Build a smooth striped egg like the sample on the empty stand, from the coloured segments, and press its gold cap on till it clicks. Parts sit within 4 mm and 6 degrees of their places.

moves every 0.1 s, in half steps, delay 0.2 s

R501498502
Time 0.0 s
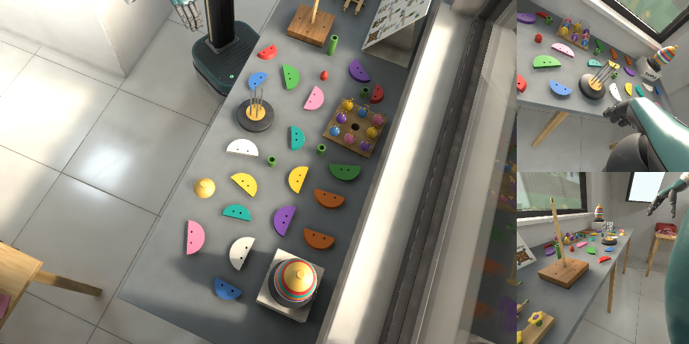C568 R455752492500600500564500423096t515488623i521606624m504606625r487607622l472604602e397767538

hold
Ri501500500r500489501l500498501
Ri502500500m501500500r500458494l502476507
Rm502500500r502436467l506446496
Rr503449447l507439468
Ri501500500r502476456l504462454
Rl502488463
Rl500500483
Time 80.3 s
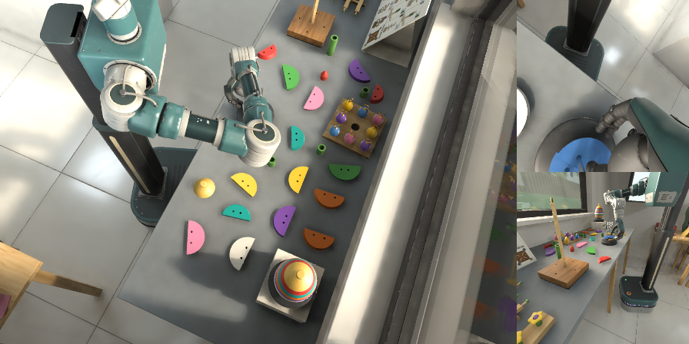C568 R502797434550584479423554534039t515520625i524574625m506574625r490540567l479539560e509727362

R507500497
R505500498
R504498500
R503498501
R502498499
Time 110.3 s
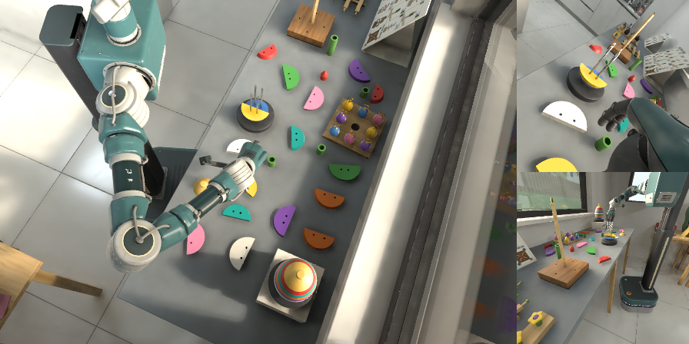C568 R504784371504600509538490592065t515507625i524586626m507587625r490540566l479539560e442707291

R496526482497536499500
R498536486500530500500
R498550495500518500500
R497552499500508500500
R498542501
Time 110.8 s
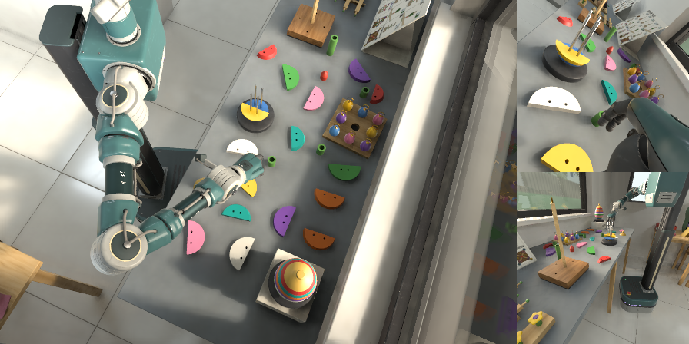C568 R503791366506600507565491575065t515507625i524586626m507587625r490540566l479539560e435709290

R499526503
R499512503
hold
hold
hold
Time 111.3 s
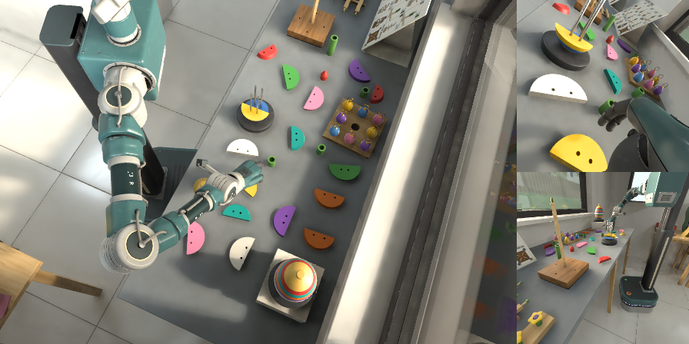C568 R503800365506600507568490573065t515507625i524586626m507587625r490540566l479539560e440711291

R497502503
R497504503
R498508505
R498510505
R500510504
R500510504
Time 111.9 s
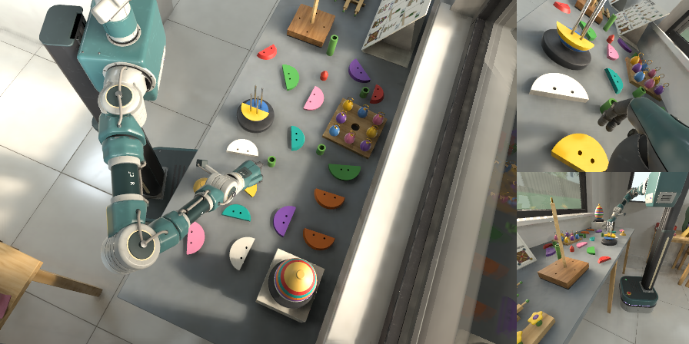C568 R503802366506600507568491573065t515507625i524586626m507587625r490540566l479539560e441712291

R497510503
R497508503
R497510503
R499510503
R499510503
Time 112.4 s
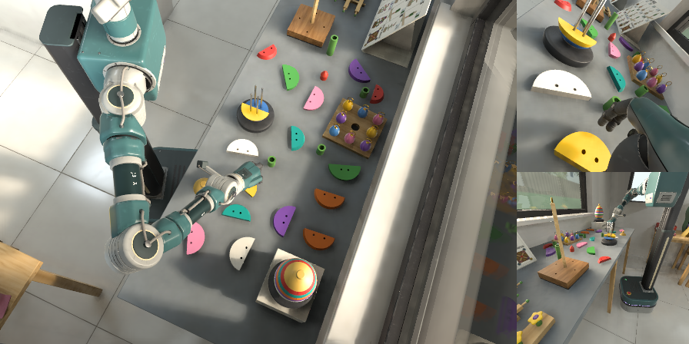C568 R503804366506600507568490573065t515507625i524586626m507587625r490540566l479539560e442713291

R499510503
R499510503
R496510502
R496508502
R497506503
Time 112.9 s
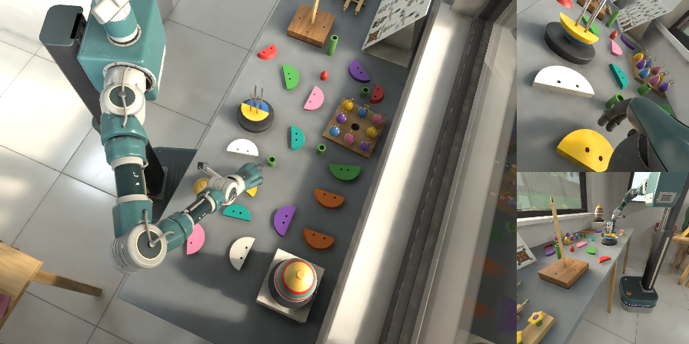C568 R503808366506600507568491573065t515507625i524586626m507587625r490540566l479539560e444714292

hold
R499502503
R499502503
R499502503
R499502503
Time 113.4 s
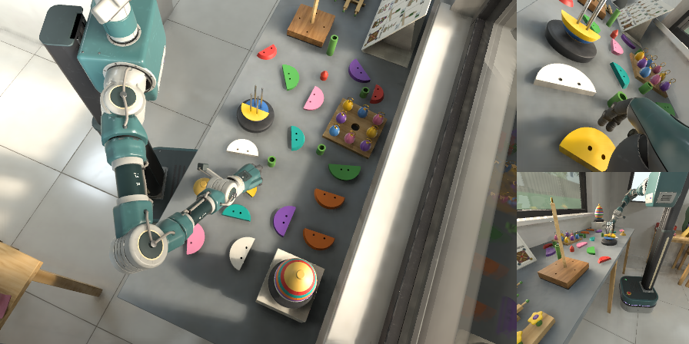C568 R503809366507600507568490573065t515507625i524586626m507587625r490540566l479539560e444715292

hold
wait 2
Rt500505500i500495500m500494500
R496500502t500511500i500489500m500489500
Rt500503500i500499500m500498500l500500499
Rt501508499i499497499m500497499r500501498l500500498
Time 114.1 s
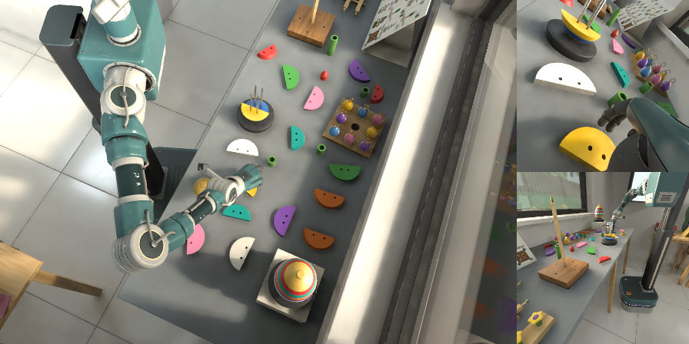C568 R504809366507600507568490573060t515509625i524584626m507584626r490540566l479539560e444715292

R497500503t500502500i500496500m500497500r500501500l500501500
Rt500504500i500495500l500500501
Rt500501500i500500501m499500500r500500501l500500501
Rt501506499i500500499m500500499r500500499l500500499
Rt501511499i499497500m500498499r500500497l501500497
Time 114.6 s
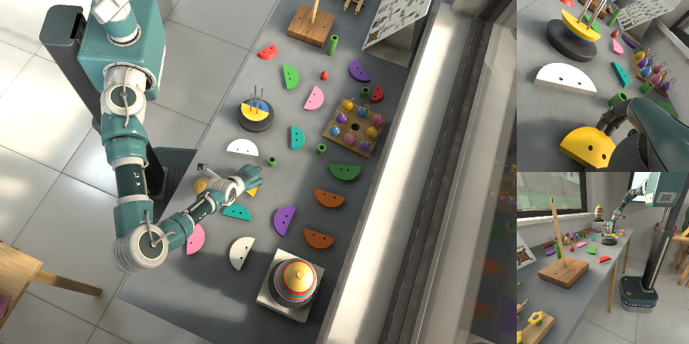C568 R503809366507600507568490573048t515515625i524578626m507578626r490541566l479539560e444715292

Rt501509499i499496499m500496499
Rt500509499i499494499m500494499r500500497l501500497
Ri500493499r500500497
Rt500509499m500494499l500500498
Rr500500497l500500498
hold
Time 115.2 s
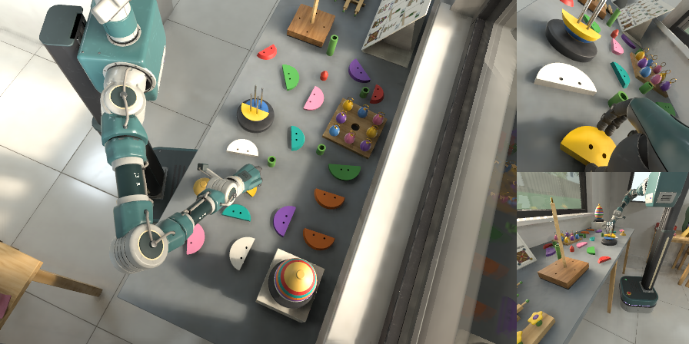C568 R503809366507600507568490573046t515517624i524578625m506578625r490541561l479539556e444715292

Ri499495500r500501497l500501498
hold
hold
Rr500501498l500501498
hold
hold
Rr499501499l500501499
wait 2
R499488503
R499474503
